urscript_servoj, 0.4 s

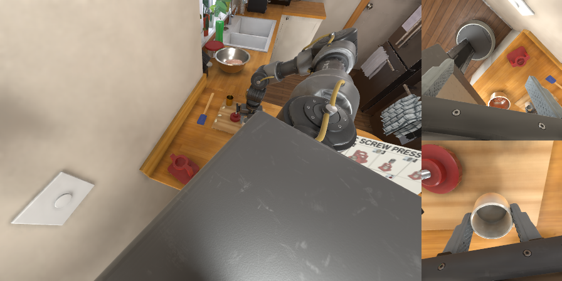R joints 94 87 -132 101 -53 -7 -20, 293 -606 981, 0 0 -100, -85 -53 0, 55. L joints 160 17 -102 116 -61 64 -113, 308 87 1511, 0 0 -100, 74 -67 0, 110. Torso joints 944. Base. Head -49 57. Camera 96 -54 1626, 36 -41 -84, -75 -66 0
servoj([1.6324, 1.5195, -2.2963, 1.7666, -0.9206, -0.1172, -0.3503]) # right
rq_move(126) # right
servoj([2.7989, 0.2920, -1.7828, 2.0212, -1.0646, 1.1106, -1.9716]) # left
rq_move(0) # left
set_torso([0.944])
set_base([0.000, 0.000, 0.0000])
set_head([-0.8498, 0.9988])

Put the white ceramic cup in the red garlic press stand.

servoj([1.5199, 1.4008, -2.0760, 2.0921, -1.0836, -0.2676, 0.1640]) # right
rq_move(134) # right
servoj([2.7990, 0.2918, -1.7841, 2.0246, -1.0579, 1.1080, -1.9655]) # left
set_torso([0.945])
set_base([0.000, 0.000, 0.0003])
set_head([-0.8477, 0.9978])
